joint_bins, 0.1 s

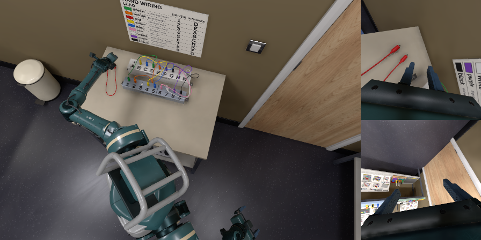R joints 79 88 -109 136 -161 49 -103, 410 -329 98, 71 0 -71, 0 100 0, 110. L joints 101 129 -110 85 67 -36 -106, 164 816 120, 40 58 -71, 83 9 55, 33. Torso joints 394. Base. Camera 95 -113 1344, 19 30 -93, 89 -46 3

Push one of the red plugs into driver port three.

128 128 128 128 128 128 128 255 124 125 125 125 126 131 120 77 128 128 128 128
